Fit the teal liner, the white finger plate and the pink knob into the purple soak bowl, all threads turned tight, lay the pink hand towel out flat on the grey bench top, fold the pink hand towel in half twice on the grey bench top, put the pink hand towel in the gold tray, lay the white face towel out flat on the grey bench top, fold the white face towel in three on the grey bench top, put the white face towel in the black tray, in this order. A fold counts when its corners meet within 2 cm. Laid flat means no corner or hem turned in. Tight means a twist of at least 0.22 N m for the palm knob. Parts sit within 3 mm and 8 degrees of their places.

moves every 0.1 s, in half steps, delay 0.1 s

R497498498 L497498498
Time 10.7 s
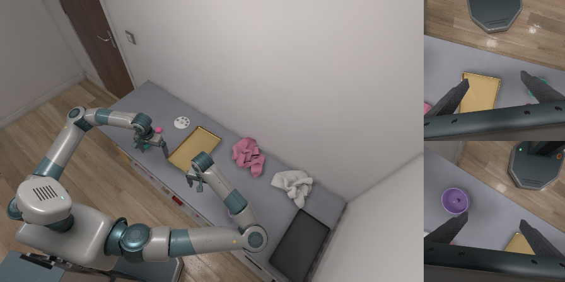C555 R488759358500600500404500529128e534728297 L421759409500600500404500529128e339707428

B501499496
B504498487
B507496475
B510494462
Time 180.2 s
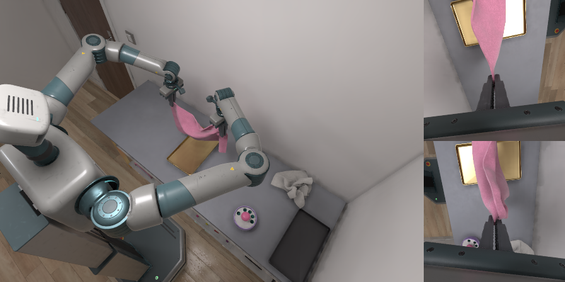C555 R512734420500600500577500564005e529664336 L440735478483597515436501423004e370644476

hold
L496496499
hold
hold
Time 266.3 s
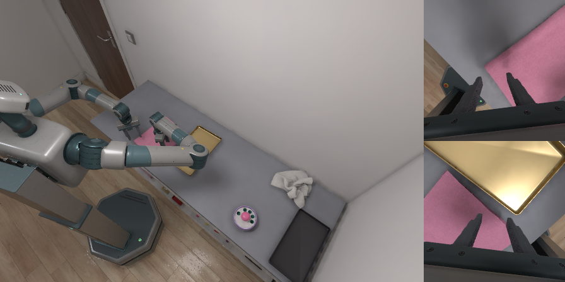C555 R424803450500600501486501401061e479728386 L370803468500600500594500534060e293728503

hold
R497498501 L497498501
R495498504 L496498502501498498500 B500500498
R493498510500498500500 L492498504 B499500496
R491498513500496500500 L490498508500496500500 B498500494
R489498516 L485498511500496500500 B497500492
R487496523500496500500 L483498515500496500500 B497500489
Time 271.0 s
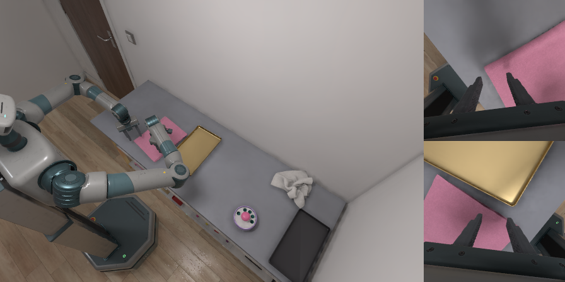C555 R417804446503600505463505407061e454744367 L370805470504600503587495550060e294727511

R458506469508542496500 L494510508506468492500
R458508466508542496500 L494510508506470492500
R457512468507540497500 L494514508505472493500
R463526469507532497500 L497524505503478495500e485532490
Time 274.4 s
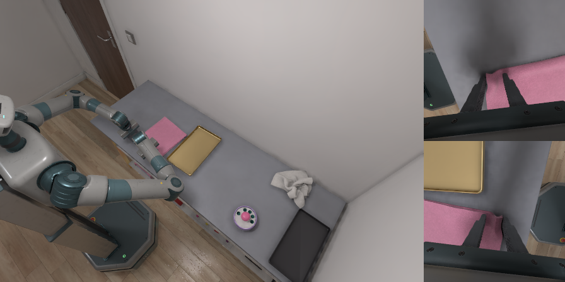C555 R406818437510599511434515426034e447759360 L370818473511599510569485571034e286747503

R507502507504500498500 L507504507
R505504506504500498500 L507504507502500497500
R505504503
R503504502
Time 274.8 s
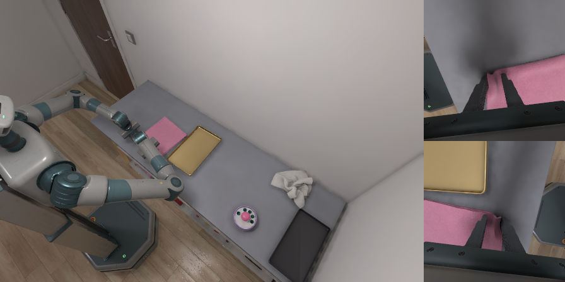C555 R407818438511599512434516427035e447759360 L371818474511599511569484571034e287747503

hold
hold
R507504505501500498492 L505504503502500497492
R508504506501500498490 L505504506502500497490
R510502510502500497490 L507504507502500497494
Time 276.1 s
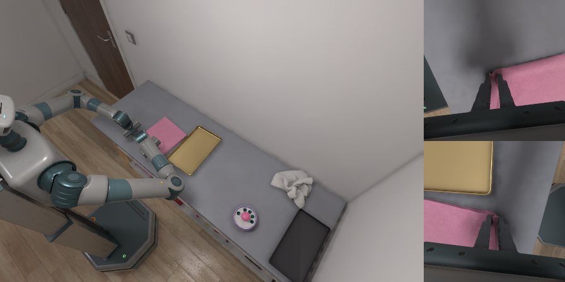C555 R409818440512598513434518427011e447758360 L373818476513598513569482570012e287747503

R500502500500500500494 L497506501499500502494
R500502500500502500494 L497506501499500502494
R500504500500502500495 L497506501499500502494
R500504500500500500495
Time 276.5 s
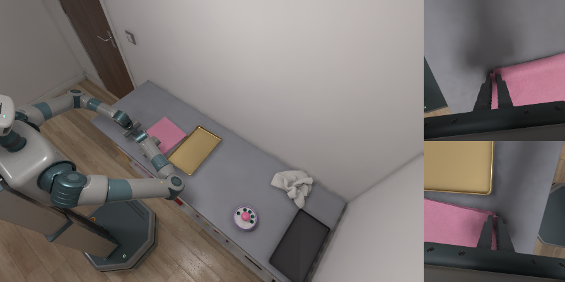C555 R409818440512598514434518427009e447758360 L373817476513598512569482570011e287747503

R501504498500500500495
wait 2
R503492502497500501500 L498494503
R507478507496500502500 L503480507498500503500
R513460514495500504500 L507462515495500507500
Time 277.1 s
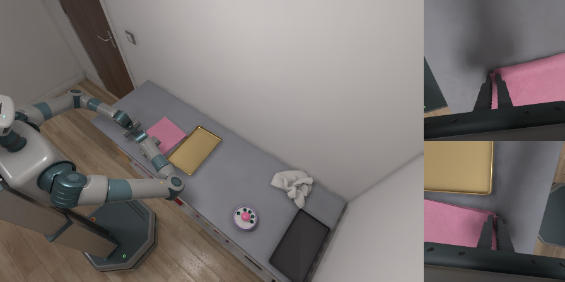C555 R409817440512598513434518427008e447758361 L374816476514598512569482570009e287746503

R516446519494500505500 L514450519495500507500
R521438522494500505500 L520438524495500507500
R523438526494500505500 L525438524494500505500e531458514
R527444528494500505500 L528442529494500505500
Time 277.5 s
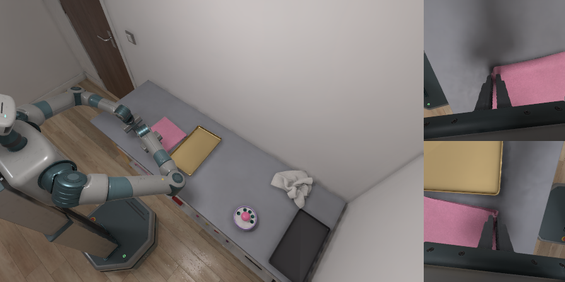C555 R412808444509599510434513426007e449753366 L376808480510599509569487571008e291740506

R532450532495500504500 L530448533494500505500
R535454537495500504500 L533456537495500507500
R539460542495500504500 L535462541495500507500
R540466547494500505500 L538470543495500507500
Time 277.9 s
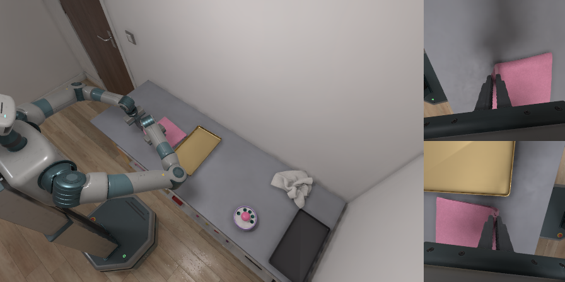C555 R418800450506600506433508426007e451747372 L382800486506600506569492572008e297734507

R542476548494500505500 L543476547494500505500
R545484548494500505500 L545486548494500505500
R546492549495500504500 L545492548494500505500
R547502547497500505500 L542500548495500507500
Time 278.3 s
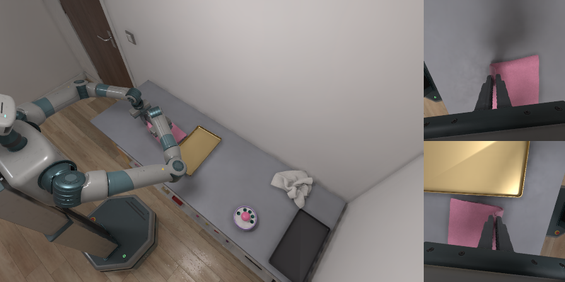C555 R426796459502600502433503426007e450742379 L390796495502600502570497572008e305731506

R543512547497500505500 L543506547495500507500
R542522544494500505500 L541518546495500504500
R539530542494500505500 L539528542495500504500
R534538538494500505500 L533540537494500505500
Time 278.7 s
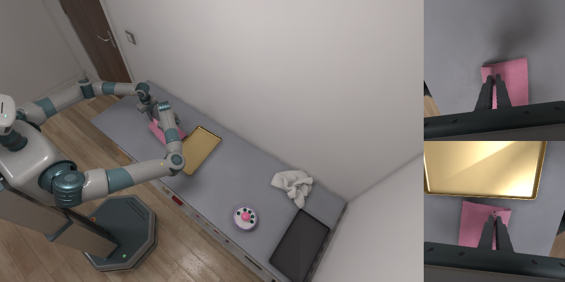C555 R434799467498600498433497426007e447739386 L397798503499600498570503572008e314729503

R530544533495500504500 L528546534495500507500
R523546526495500504500 L523550526497500505500
R516546519496500502500 L516548519497500505500
R511538512498500503500 L511540512
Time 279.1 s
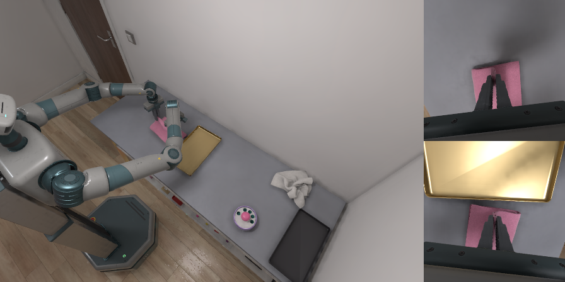C555 R439807473494600494433492426007e443739392 L403807509495600494569508571008e323731499

R507528507499500502500 L506530509498500503500
R503516502 L502518504
hold
L498500499
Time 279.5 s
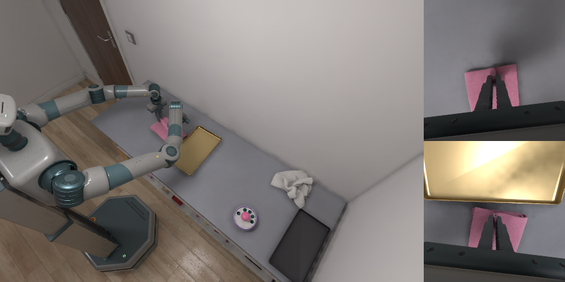C555 R441812475493600493433490426007e441740394 L404812511493599492569510571008e326732496

hold
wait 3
R499498497
R499498497499500502500
hold
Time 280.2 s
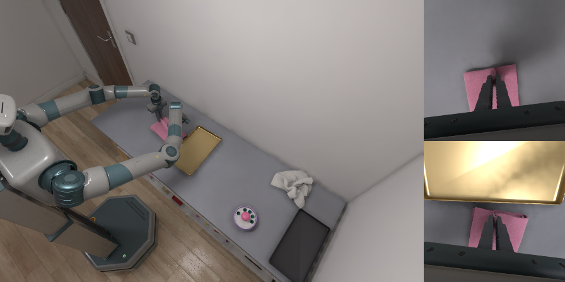C555 R441812475494600493433491426007e441740394 L404812511493599493569510571008e326732496

hold
hold
R503498502507500493513 L502498501506500495512
R507500507514500487525 L505498506514500487524
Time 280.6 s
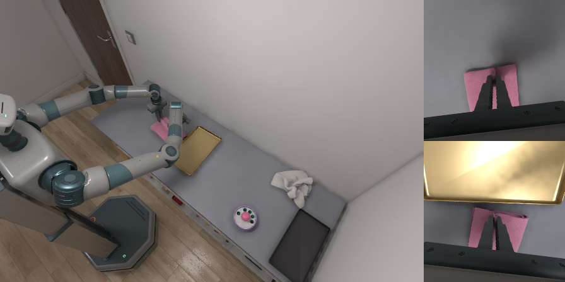C555 R441812475493599493433490426007e441740394 L404812511493600493569510571008e326732496

R509500508517500483500 L509498511517500483500
R509496508519500484512 L512494511518500481512
R509496508519500484500 L512494511518500481500
R509496511519500484512 L512494511517500483512
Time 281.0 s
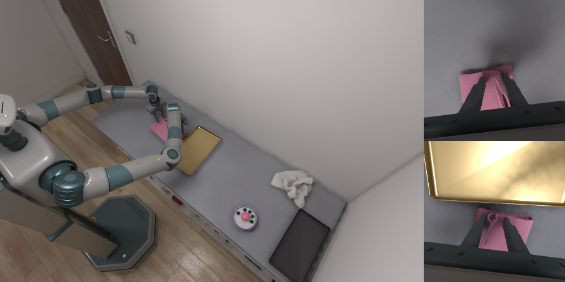C555 R443812477503600503433504426044e444742388 L406812513503600503570496572044e319733499

R510494510520500482500 L510492510517500483500
R508492510519500484500 L508490510517500483500
R504492505512500489500 L504492505
R501494503506500495500 L502496501507500493500
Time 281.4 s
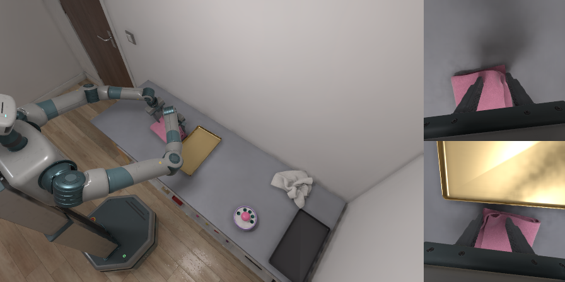C555 R444811479513598514434519427056e446744384 L408811515513598513568481571056e313735501

hold
hold
hold
R503496502500500500515 L502494504500500500514
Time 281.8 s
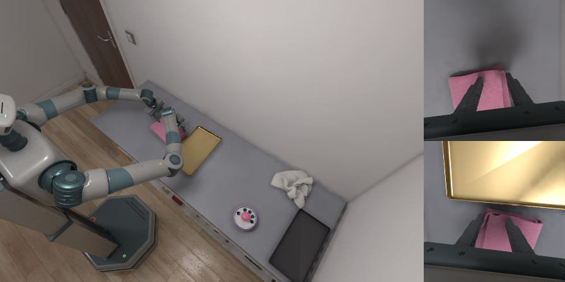C555 R445811479514598516434521427056e446744384 L408811515515598515568478570056e313735502

R509494508500500500529 L508492510500500500529
R513492514 L513490514
R511492515500500500515 L514492515500500500515
R513490514 L513492514
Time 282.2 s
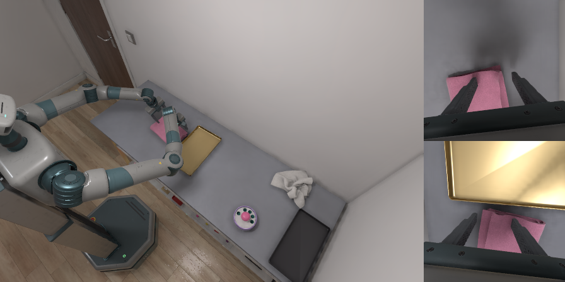C555 R446810481514598515434521427098e446743386 L410810517515598515568479570098e315734501

R512488511 L512490511
R508482506 L507482505
R503472502 L502472501
R501456503 L497456501
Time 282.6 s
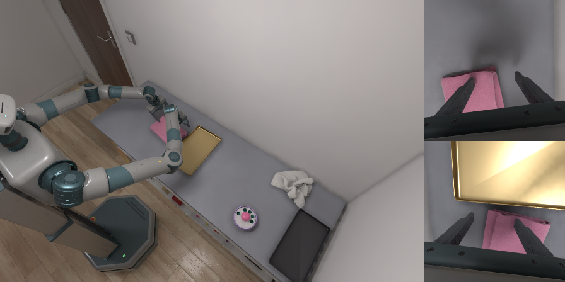C555 R448808483514598515434521427100e446741387 L412808519515598515568479570100e317732501

R501442503 L497442501
R500434500 L498432499
R501434498 L497432498
R499442497 L497442498
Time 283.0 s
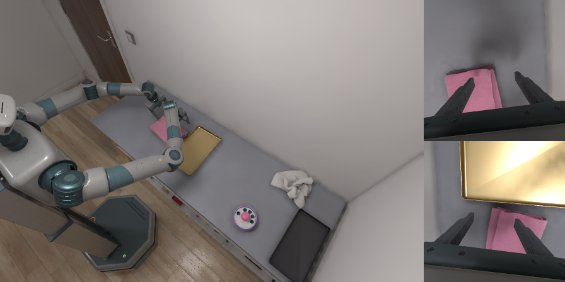C555 R448799483514598516434521427100e448736388 L412799519515598515568478570100e316728503

R499454497 L497454498
R497474498 L497474498
L498486499
hold
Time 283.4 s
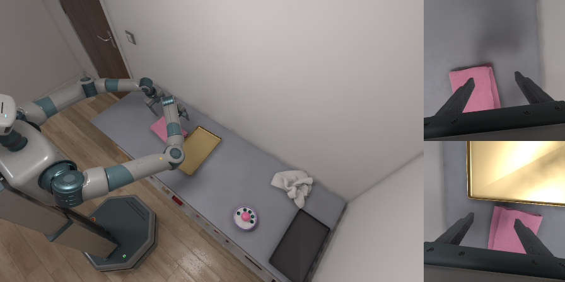C555 R449792483514598516434521427100e449734388 L411792519515598515568479570100e316725504

hold
hold
R498496492500492500503 L498500496500508500503
R499496484498486499497 L499502494500518500496
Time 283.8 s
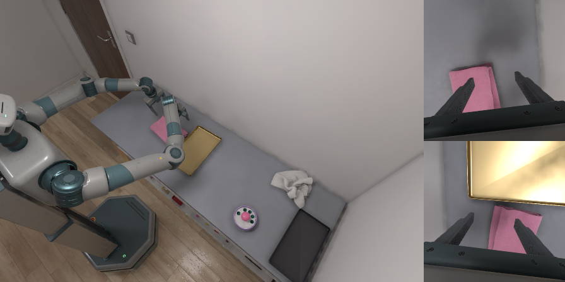C555 R448792483514598516435521427103e449734388 L412791519515598515569479569103e316725504

R500496476497476501500 L496504492500528500500
R501496471496470499500 L495506489500536500500e492496504
R501494467494464501500 L495508489500540500500
R500494466494464501495 L495508489500542500496
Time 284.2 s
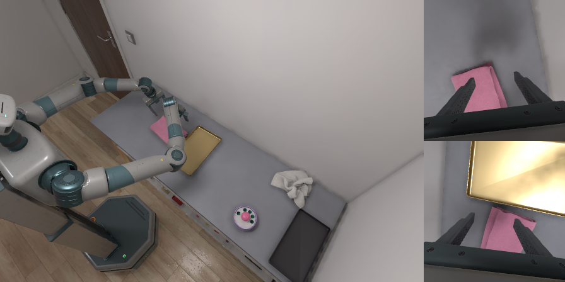C555 R449791479512598515448519417097e452733384 L411793518518598512581479555096e314724505

R500494466494462501500 L492508490500544500500
R502494465493464500500 L492508490500544500500
R503494468493464500500 L494508488500544500500
R504494466493464500496 L495508487500542500495
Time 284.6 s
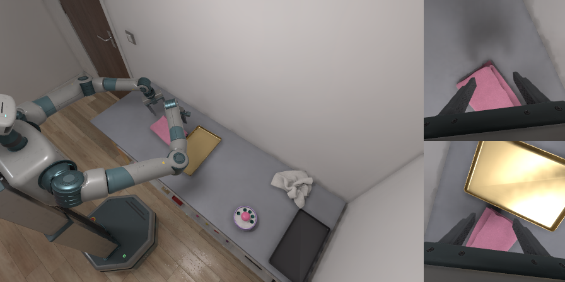C555 R449791473508599514468516406092e455731379 L410795516520598507593479531092e312725506

R504496466494464501500 L492506487501542498500
R503496463494462501500 L492506487501542498500
R503494463494464501500 L489506488500542500500
R502494462493464500496 L492506487500542500496
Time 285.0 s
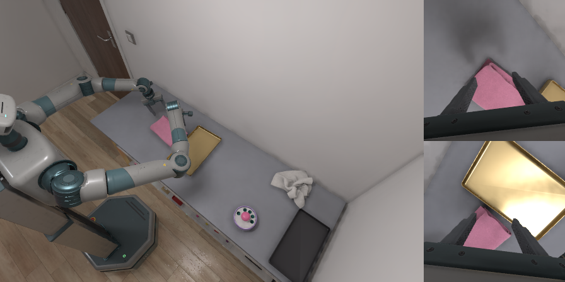C555 R450790467505599512490512401088e458730375 L409796514521598502597479506087e310725507

R503494463493464500500 L491506489500542500500
R502494465494464501500 L492508490500542500497
R504494466494464501500 L491506489500542500500
R502494465494464501496 L491506489500544500500
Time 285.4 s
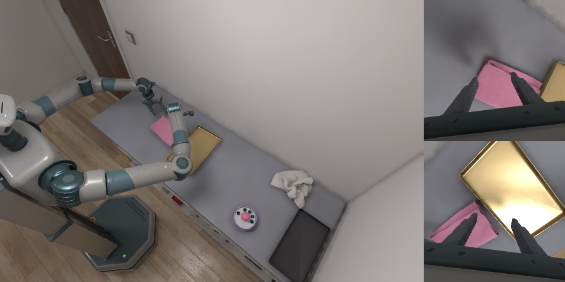C555 R451789461503600509512509401084e460728370 L408798513521598496596479481080e309725507

R502494465494462498500 L489506488500544500500
R503494463494464498500 L489508488500542500496
R504494466494464501500 L489508488500542500500
R504494466494464501495 L489506488500542500497
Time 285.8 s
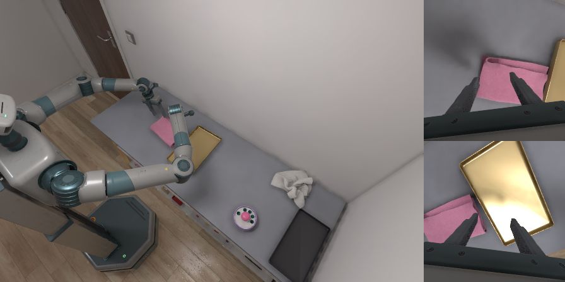C555 R452789455502600506534505406080e462727367 L407799511519598491588479457076e309726507

R502494465494464501500 L489508488500542500500
R501494464493464500500 L489512488500540500500
R501494467493466500500 L492530487498530499500
R502494470494470501500 L494546488500518500500
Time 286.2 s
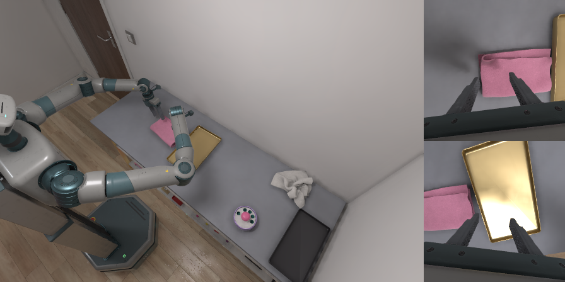C555 R452788449500600502554502416075e464725363 L405802509516598487575479437073e310727506

R502496477497476501500 L494556488500508500500
R501496484497482501503 L492550490
R500496490 L495532494
R499496494498496499497
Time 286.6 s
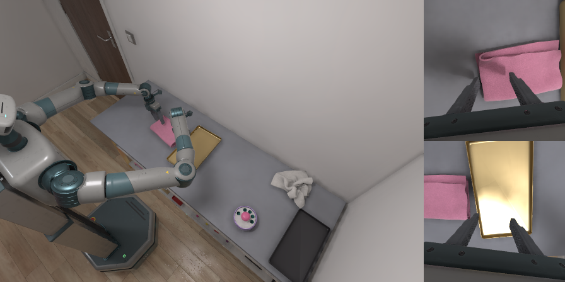C555 R453788446500600501564501423078e465724361 L404811507516598486572479434073e310731504

hold
hold
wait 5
L496496499
hold
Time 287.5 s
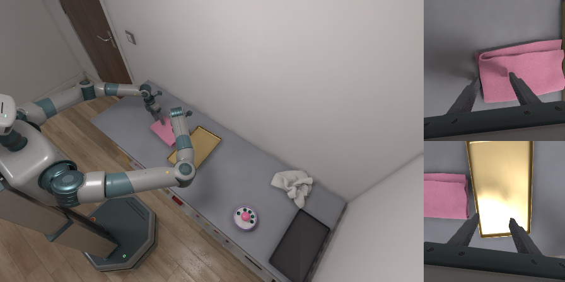C555 R453788446500600500564500423074e465724361 L405811507516598486572479434073e310731504

hold
hold
L498506499
L496514499
L497522498
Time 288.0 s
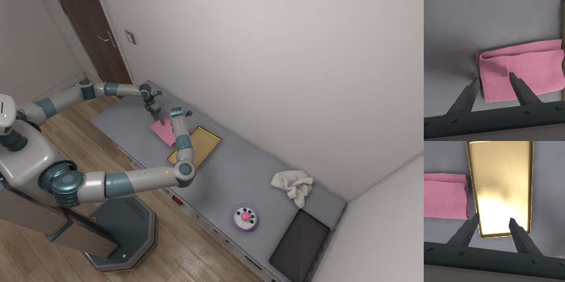C555 R453788446500600500564500423074e465724361 L404812507516598486572479434073e310732504

L497522498
L498520496
L497518498
L497512498
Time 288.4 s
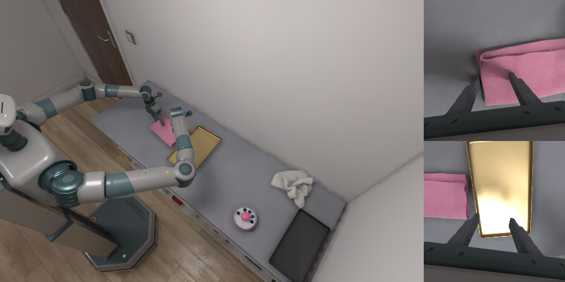C555 R453788446500600500564500423074e465724361 L404816507516598486572479434073e310734503

hold
hold
hold
L501502496498500496493
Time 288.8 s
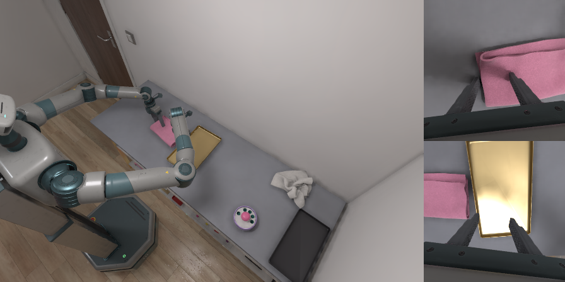C555 R453788446500600500564500423074e465724361 L404817507516598486572479434073e310734503

L503502495496500495486
L506502492495500494500
L506500492495500494492
L508500488493500493500
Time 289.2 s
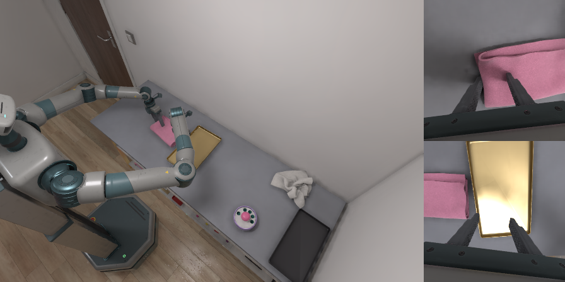C555 R453788446500600500564500423074e465724361 L405817506518597484572475435051e309735503

L507500490493500493493
L507500490494500491500
L506500492496500492500
hold
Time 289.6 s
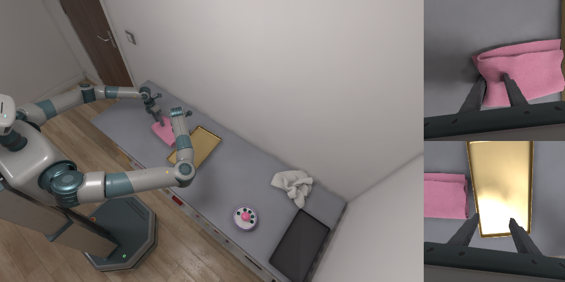C555 R453788446500600500564500423074e465724361 L406817505522595480571470436045e308736503

hold
L502502494498500499500
hold
hold
L506502492498500496492
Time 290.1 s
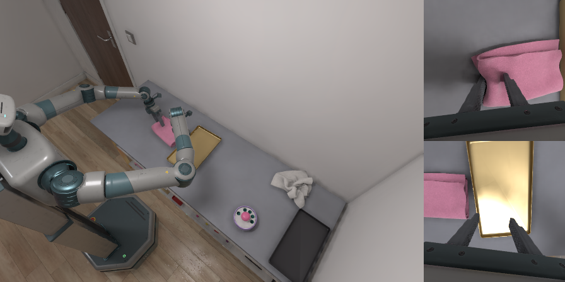C555 R453788446500600500564500423074e465724361 L406817505523595480571470436045e308736503

L507502490496500495490
L508502488496500495490
R498498499 L506498492497500498490
L506496492498500499490
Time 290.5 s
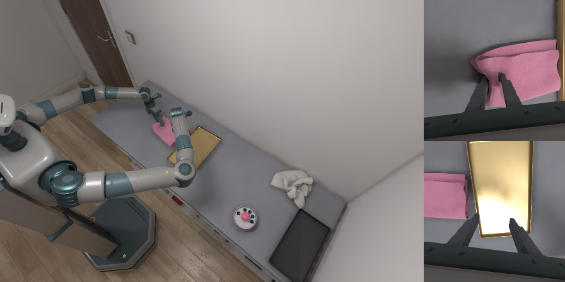C555 R453788446500600500564500423074e465724361 L407817504524595478570467436026e308737502

L505496493
L503496495
hold
L499498497500500500493
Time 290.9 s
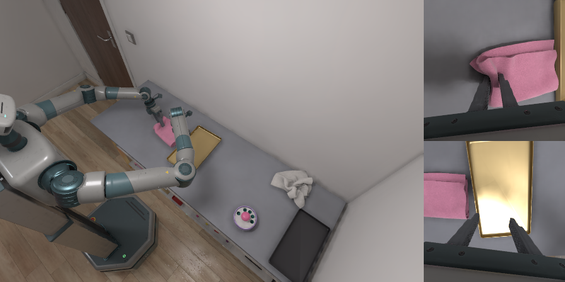C555 R453788446500600500564500423074e465724361 L408817503525594478570467437022e309737502

hold
L499498497500500500491
hold
L498500499500500500493
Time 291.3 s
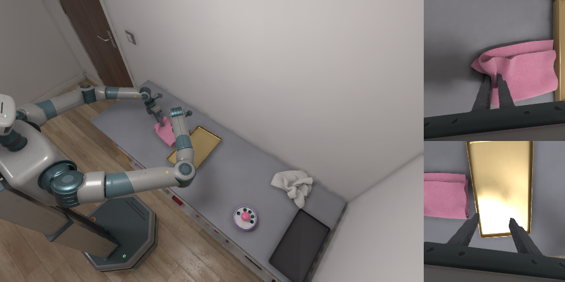C555 R453788446500600500564500423074e465724361 L408816503525594478570467437014e309737502

L497502498502500501493
L497502498502500501493
hold
L496502499500500500500
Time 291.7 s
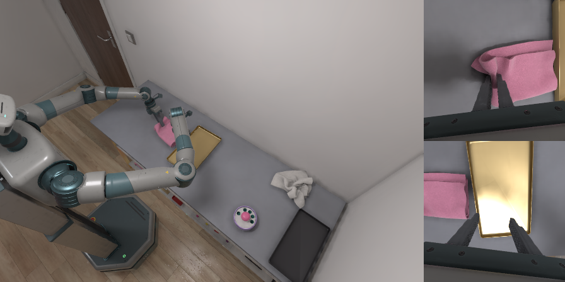C555 R453788446500600500564500423074e465724361 L409816503525594478570467437013e309737502

hold
hold
hold
L499480497503500502500
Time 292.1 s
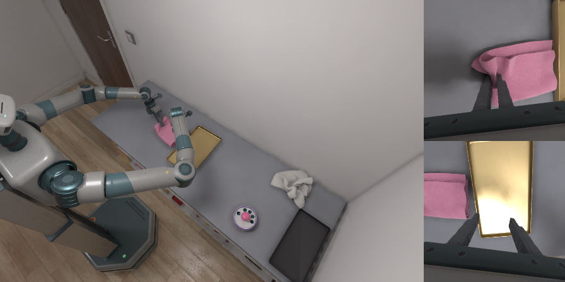C555 R453788446500600500564500423074e465724361 L409816503525594478570466437013e308737502

L501456496505500506500
L505438493507500507500
L504432491507500507500
L505432493507500507500
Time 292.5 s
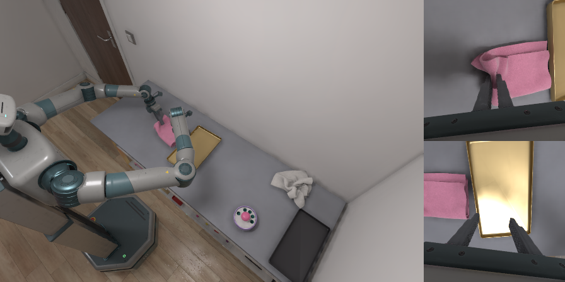C555 R453788446500600500564500423074e465724361 L409808502522596481571471436012e310732504

L503436495507500507500
L502454497
L499476497
L497492498499502502500
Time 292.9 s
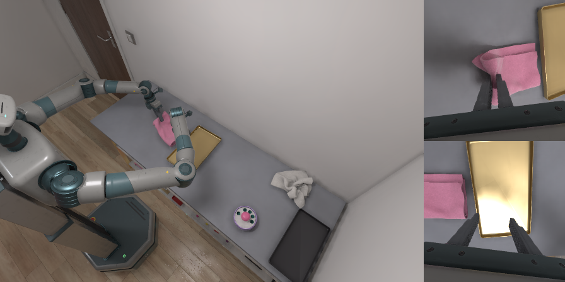C555 R453788446500600500564500423074e465724361 L410799501519597484572475435011e312727505

hold
hold
hold
L506478495502496501500
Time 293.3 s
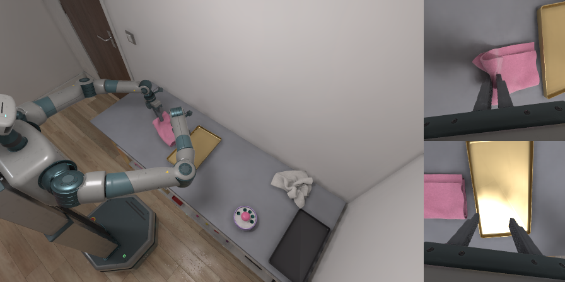C555 R453788446500600500564500423074e465724361 L410799501518597483572475435011e312727505

L518458488503494502500
L531430480504490505500
L537414475505488506500
L542402468505486506500
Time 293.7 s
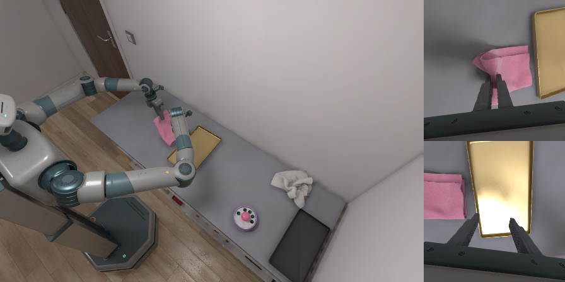C555 R453788446500600500564500423074e465724361 L415790499517597486575478438011e317721505

L540402470505484506500
L535420478504478505500
L526440491503470507500
L517462500502464504500
